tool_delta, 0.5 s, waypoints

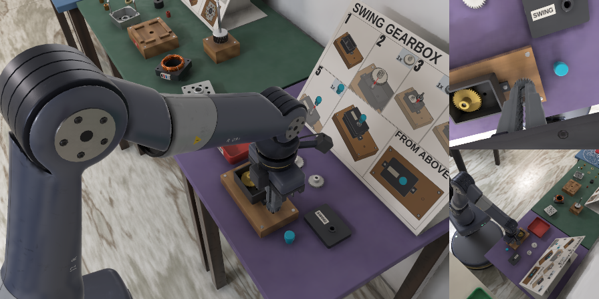R 51 671 462, 0 100 0, 48 0 -88, 6. Camera 1564, -5 75 66, 100 7 0

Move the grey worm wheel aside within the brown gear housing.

R500500503500500500494
